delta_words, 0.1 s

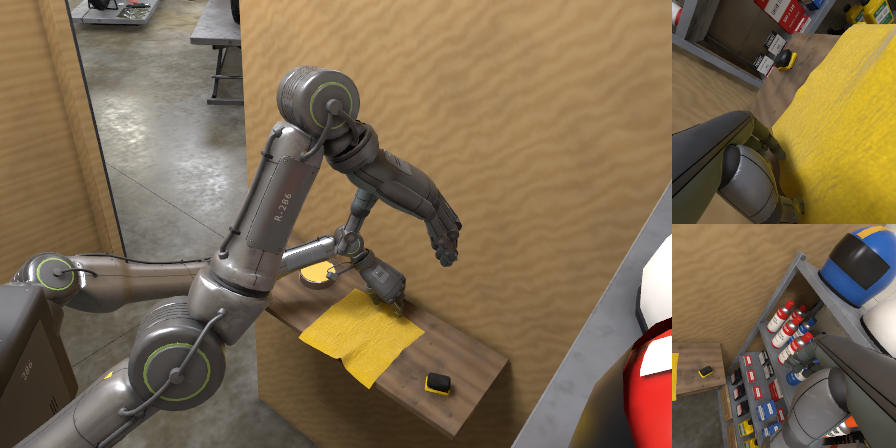R 104 450 573, 0 100 0, 100 0 10, 114, tips 18 -13 147, 25 124 148, 5 125 149, -15 125 145, -33 123 122. L 205 1063 1065, 23 94 26, -75 0 66, 36, tips 17 -18 148, 18 -92 149, 7 -52 89, -12 -48 79, -25 -47 71. Camera 1081, 3 59 81, 100 -6 0

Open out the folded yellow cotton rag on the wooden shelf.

R right 1 down 1 away 1 tipaway 0 L down 4 away 1 tipaway 0 close 2t501498500i500501500m500500500r500501500l500500499
